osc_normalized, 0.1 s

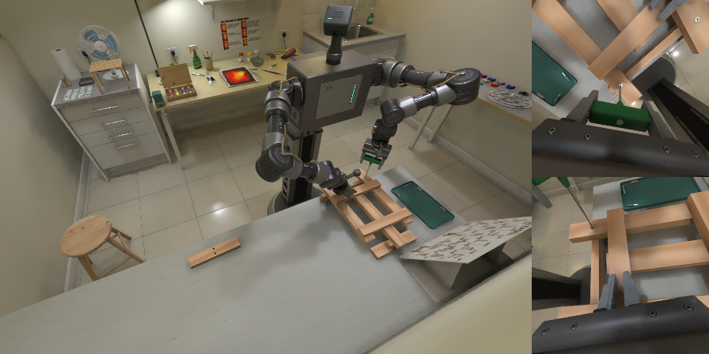R 408 -53 106, -5 65 -76, 100 9 1, 12. L 345 97 171, -1 2 -100, -82 -57 0, 75. Base. Camera 921 -689 975, -64 26 -73, 40 92 -2

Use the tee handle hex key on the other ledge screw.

[0.000, 0.000, 0.000, 0.000, 0.000, 0.000, 0.79, 0.004, 0.002, -0.002, 0.002, 0.002, 0.282, -0.18, 0.000, 0.000, 0.000]
